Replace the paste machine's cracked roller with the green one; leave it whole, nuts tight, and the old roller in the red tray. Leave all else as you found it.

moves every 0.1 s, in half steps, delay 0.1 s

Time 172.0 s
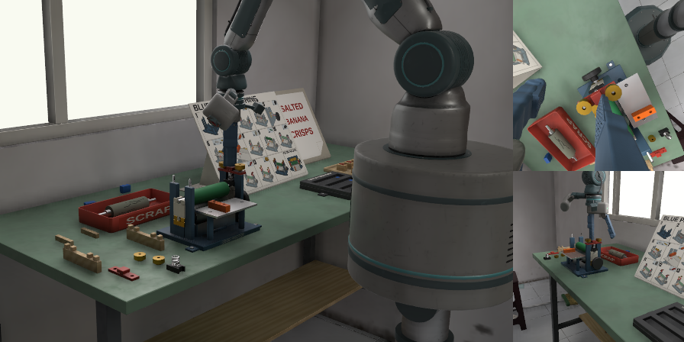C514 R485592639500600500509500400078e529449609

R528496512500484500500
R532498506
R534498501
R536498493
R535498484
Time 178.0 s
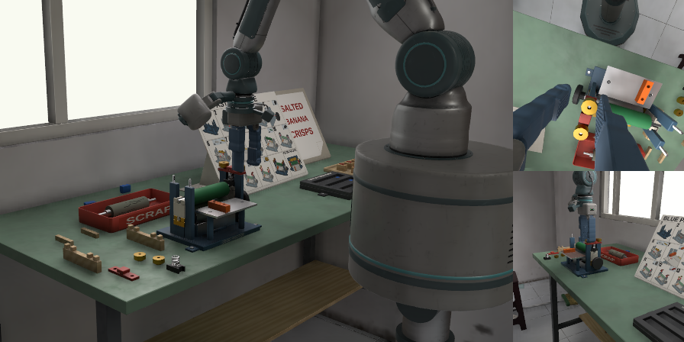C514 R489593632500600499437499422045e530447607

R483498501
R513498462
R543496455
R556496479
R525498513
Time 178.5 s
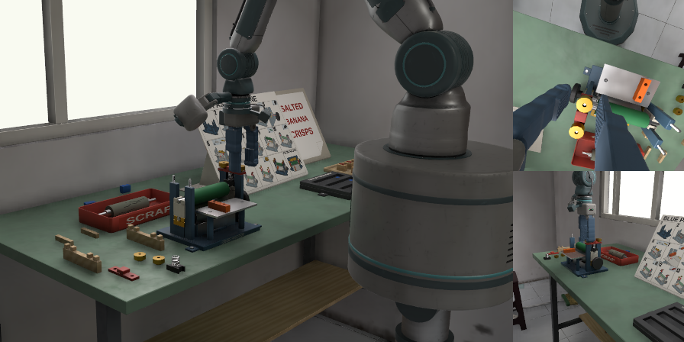C514 R491593630500600500437500423045e529447605

R483500532
R454500543
R455500540
R480498502
R513496462
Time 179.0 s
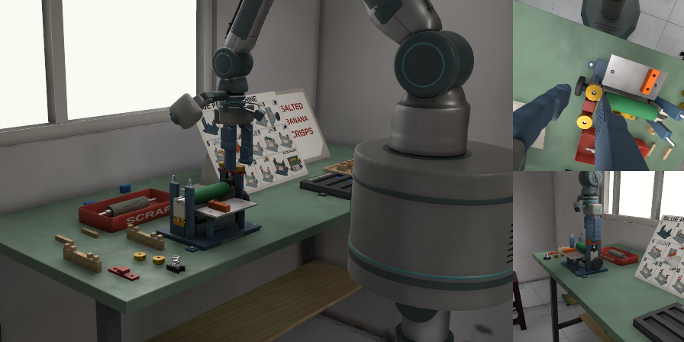C514 R485594636500600500437500423045e528449608

R543494455
R556496479500500500500
R523498512
R483500532
R454500543
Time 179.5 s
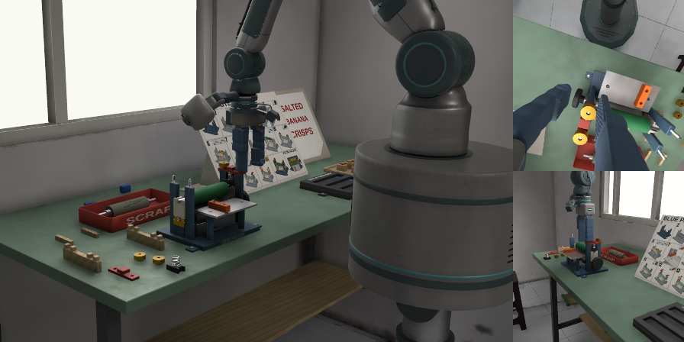C514 R492593631500600500437500422045e531446606

R457500538
R483498501
R512498464
R541496455
R554496478
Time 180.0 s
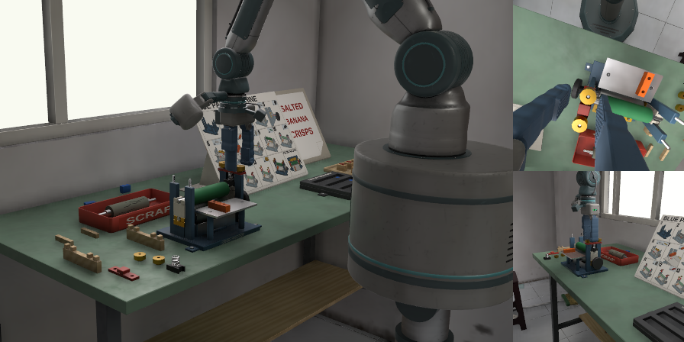C514 R487594631500600500437500423045e528448606

R526498511
R485500533
R454500543
R445500549504498501493
R483504513504488501500
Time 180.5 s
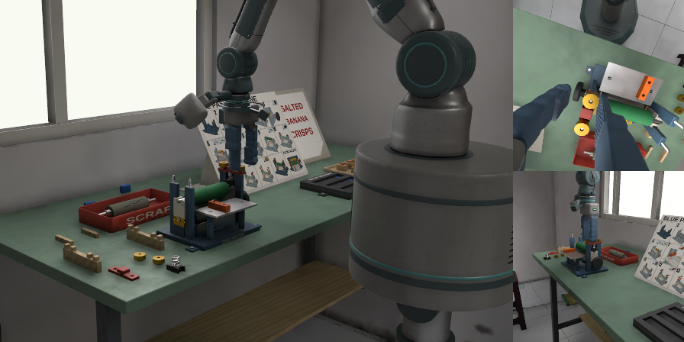C514 R487593634501600498437499422045e529448608

R517502482505478504500
R527502471502482501500
R514498484502492501500
hold
hold
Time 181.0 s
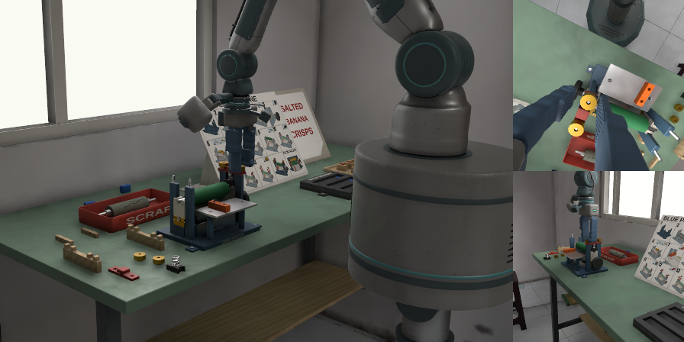C514 R489594632500600500446500416038e529448607

hold
hold
R504502501
R506506502500500500495
R506506502
R504502501
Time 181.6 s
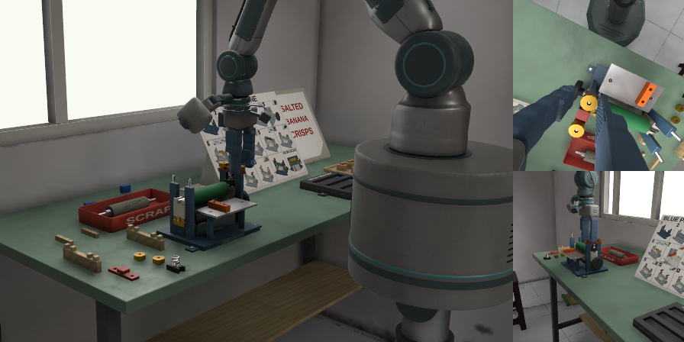C514 R489595632500600500446500416038e528448607

hold
R500498500499500502482
hold
hold
hold
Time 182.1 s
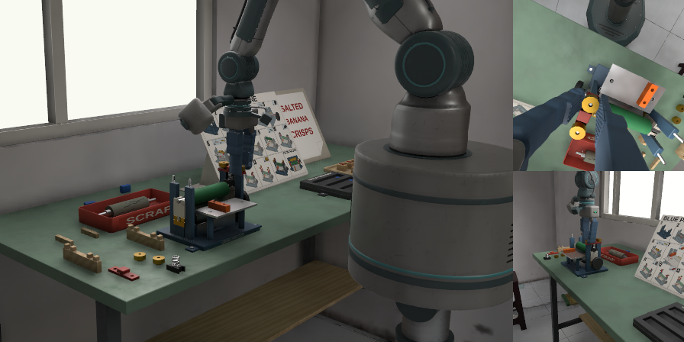C514 R489596633500600500446500416024e528448608

R501496498501502498500
R501496498501514498500
R498496499502526501500
R498496499502534501500
R498498499500534500500
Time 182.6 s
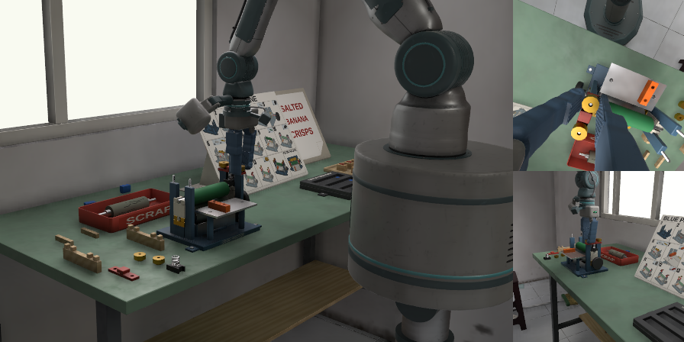C514 R489596633500600500440500420024e528449608

R501498498500524500500
hold
hold
R501498496500502500514
hold
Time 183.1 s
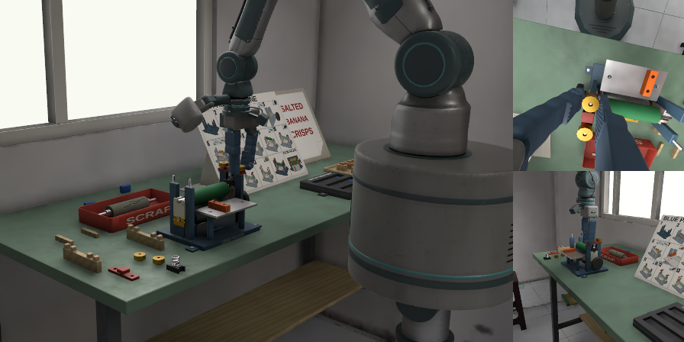C514 R489596633500600500429500430025e528449608

hold
R503498499500502500500
R503494499
R501480498
R498462493
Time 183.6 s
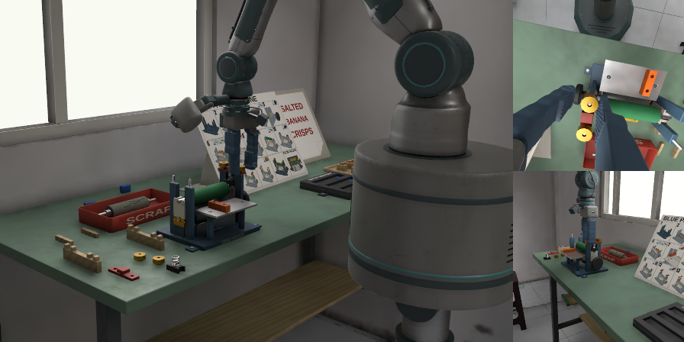C514 R489596633500600500428500431039e528449607

R493452478
R486452461500498500500
R476460435500496500500
R468472413497496501491
R462492400497496501500
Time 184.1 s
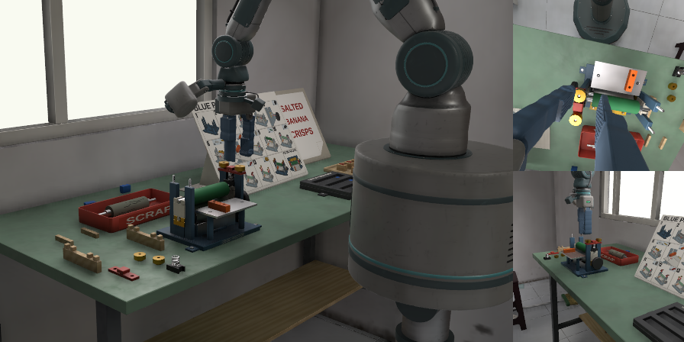C514 R485585625500600500429500430039e532442600

R463512399497496501500
R463528399497496501500
R464538401497496501500
R465546404497496501500
R466550406497496503500
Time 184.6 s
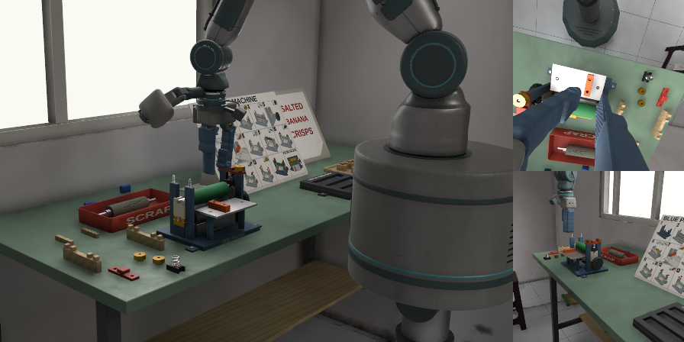C514 R475589600500600499432499427030e524444587

R468552409497496503500
R469554411497496503500
R468558413497496503500
R468560413499496504500
R471564418499496504500
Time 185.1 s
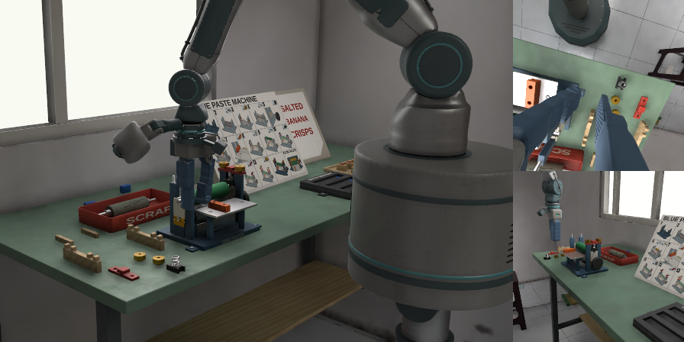C514 R465603576499600498434498425030e511455574

R474566428497496503500
R483558450497496501500
R491546471
R496524486
R501508496
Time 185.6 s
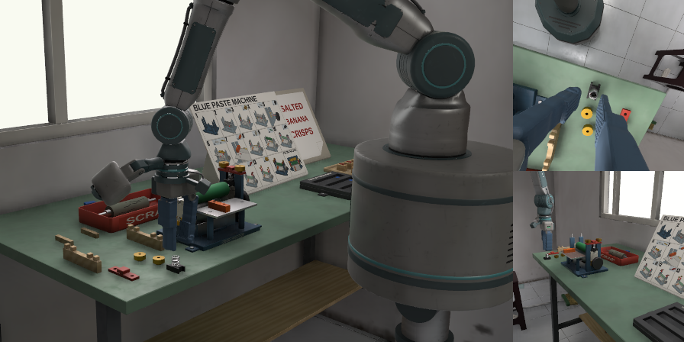C514 R459619560498600498437497423030e501468564

hold
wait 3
R502496501
hold
hold
hold
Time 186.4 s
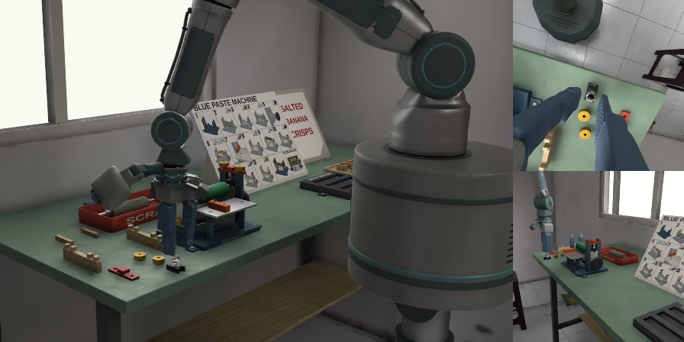C514 R459620560498600497437497423030e500469564

R503516503
R503532503
R504538501
R504530501
R508520503499498502500
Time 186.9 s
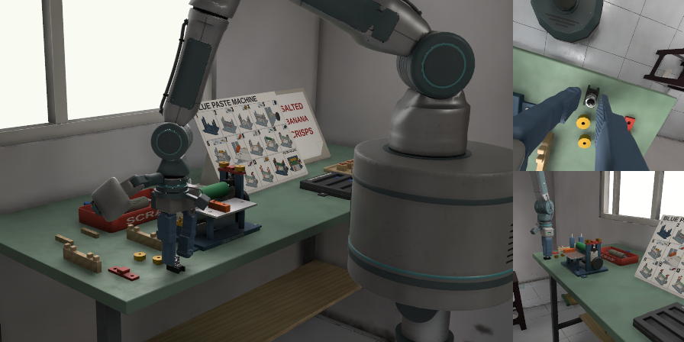C514 R459626560498600497437497423030e498474564

R505510504
hold
hold
R504498501500500500497
hold
R504498501500500500482
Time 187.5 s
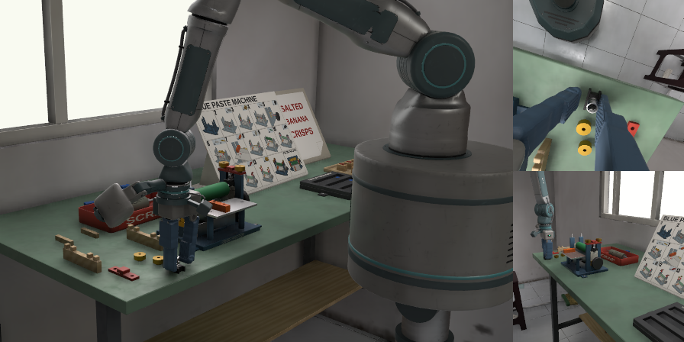C514 R459629561497600497437496422030e496476565

hold
hold
hold
R502494501500500500494
R502486501
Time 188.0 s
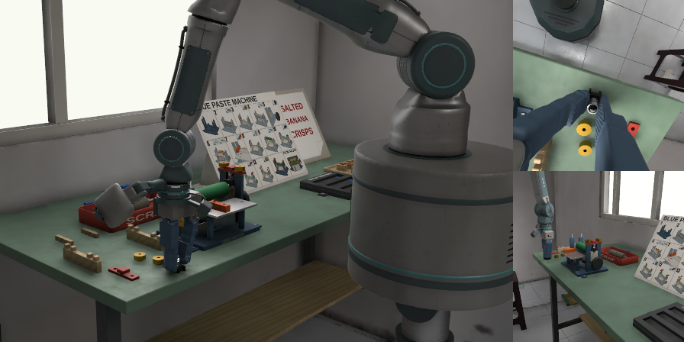C514 R460629561497600497437496422016e496476565

R502476501
R502472501
R502472501
R502482501
hold
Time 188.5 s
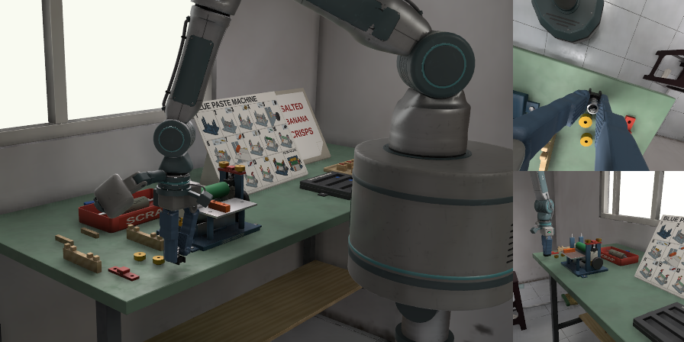C514 R460624561497600497437496422016e498472565

hold
hold
R501478509
R502456520
R500430536498502499500
R500414551
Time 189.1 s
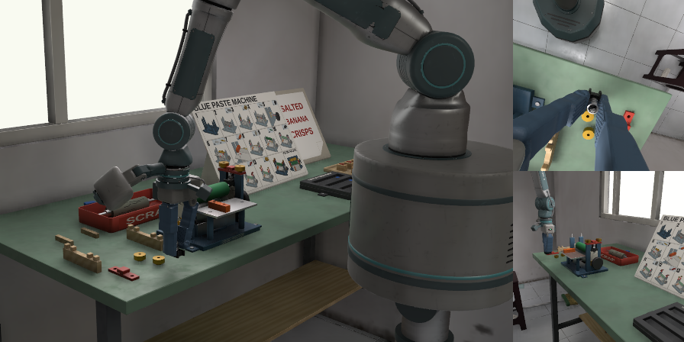C514 R459620563497600497437496422016e501469566

R498404563
R498406567500500500500
R498412573
R496420581
R495432589
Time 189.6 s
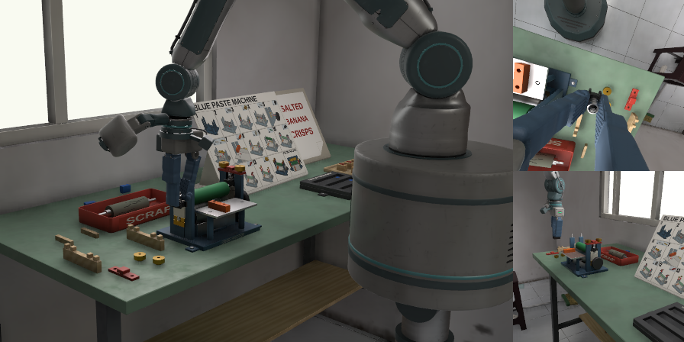C514 R459597578497600496437495423016e513453576

R496446594
R497472590
R497498577
R500526551
R501540528
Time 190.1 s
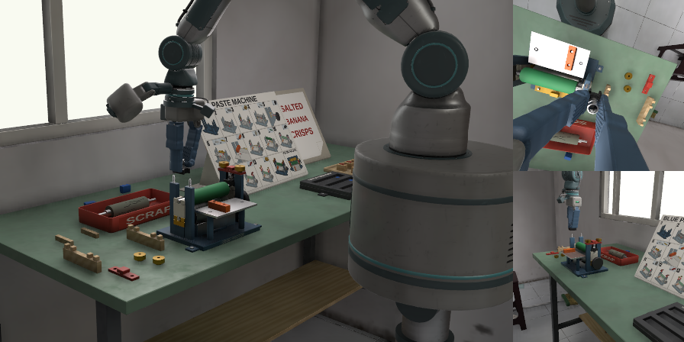C514 R457587601497600495437495423016e518450588

R501542511
R501534503
R503522499
R504512499
R503506499
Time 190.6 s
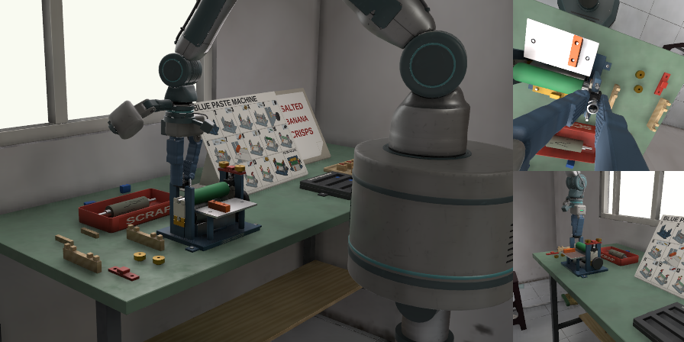C514 R457596604497600496437495423016e513455591

hold
hold
hold
R502508501503500499500
R502516501505500497500
R503520499506500496500
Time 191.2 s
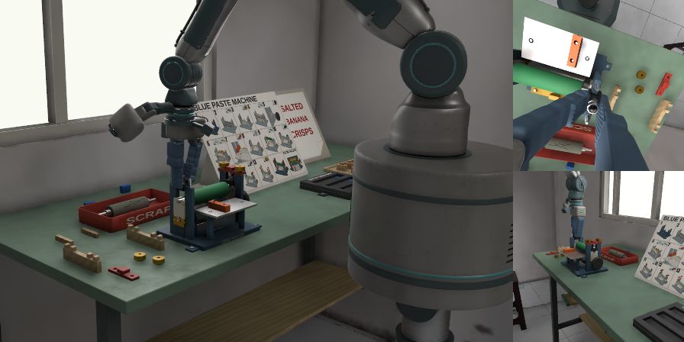C514 R457598604498600497437496423016e512457591

R503516499505500497500
R503512499
R501506498503500499514
R501502498500498500507
R503498499500498500500
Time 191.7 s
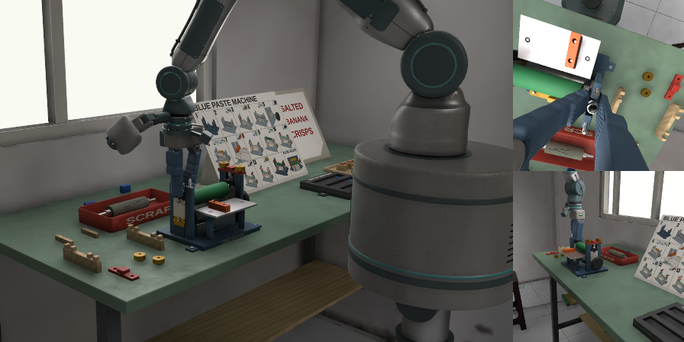C514 R457602604500600501436501423017e510460590

R504496501
R504494501
R501480498
R499460497
R499440497
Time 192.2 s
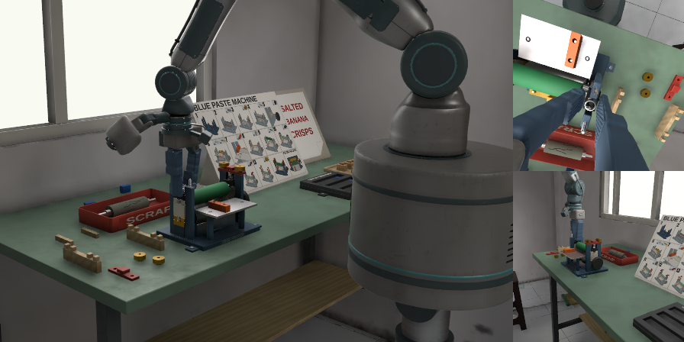C514 R457601604501600501437501422023e510459590

R499436496
R493448478
R484468459497500501500
R472494433495500503500
R465512416494500504507
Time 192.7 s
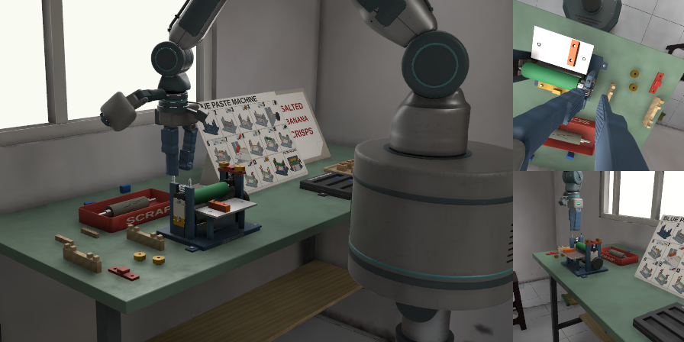C514 R455589599500600500437500422023e515452586

R464532407494500506500
R463544409494500506500
R464554414492500506500
R465558416492500506500
R468562420492500506500
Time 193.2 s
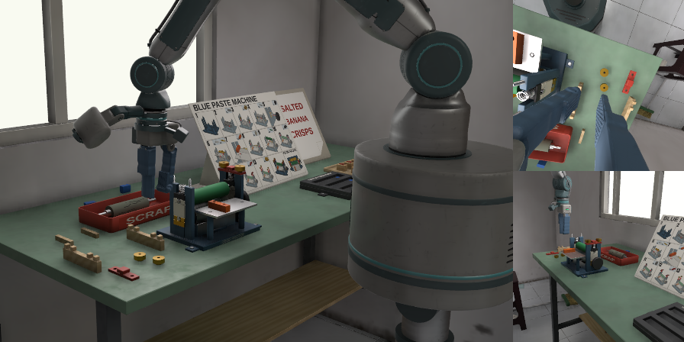C514 R444598577496600495437494423030e507460576

R468562420494500506500
R469564422494500506500
R471562429494500506500
R479554449494500506500
R488540468
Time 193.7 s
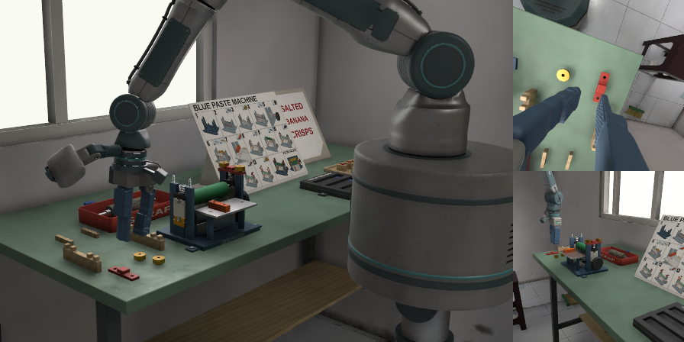C514 R435614557493599490437488423030e497474566

R496520486497500503500
R501506496
hold
hold
R502510501499500502500
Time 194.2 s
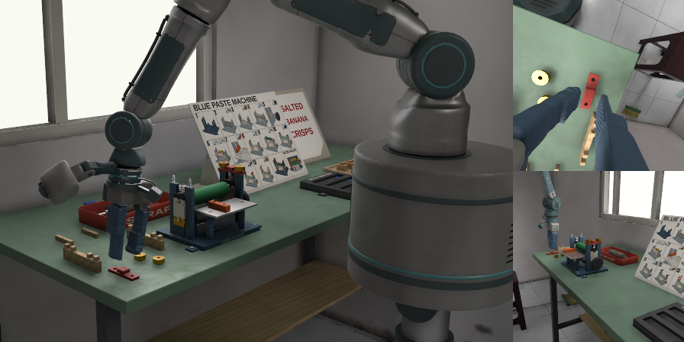C514 R433620552491599488437485424030e495479564

R502524501
R504536501
R504538501
R506532502
R503520503
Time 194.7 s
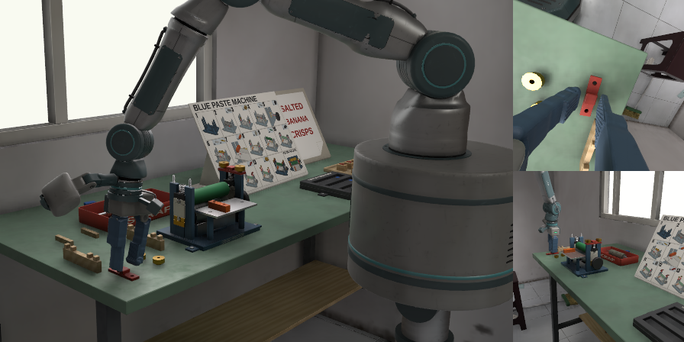C514 R433627553490599488437484424030e493485564

R505510504
R506504502
R504504501500500500494
R504504501
hold
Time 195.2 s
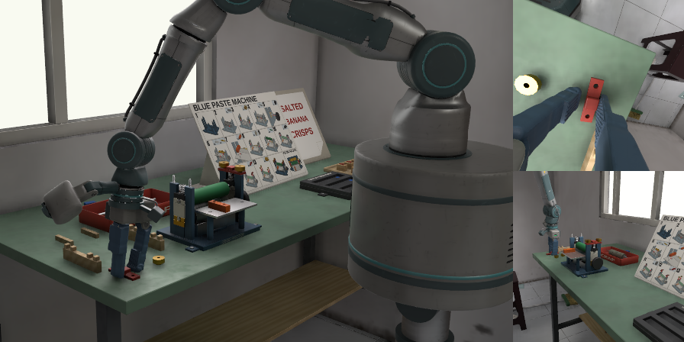C514 R434630553490599488437485424030e492487564

hold
hold
R503502499499500502489
hold
hold
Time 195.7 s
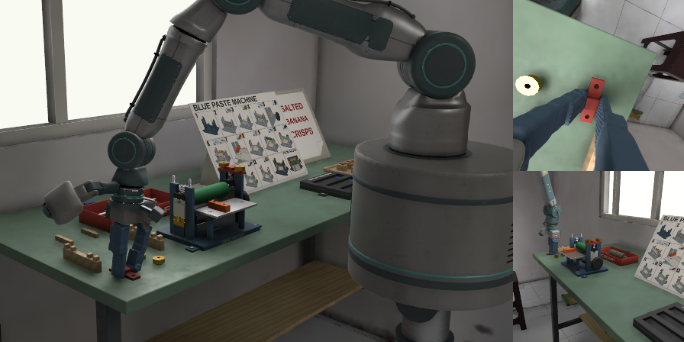C514 R434630553490599488437484424020e492487564

hold
R503496499
R503486499
R503476499
R504468501
R504474501
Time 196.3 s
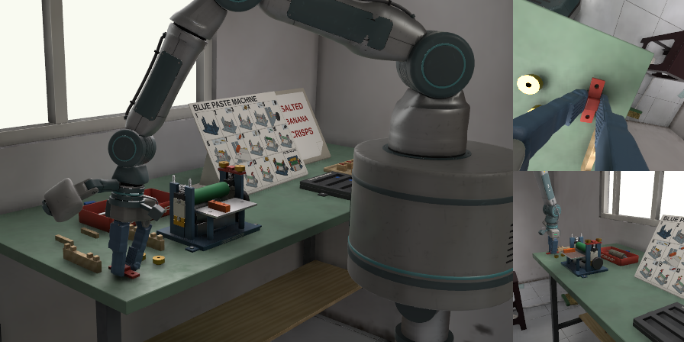C514 R434628553490599488437484424019e493485564

hold
R502496501501500498500
hold
hold
hold
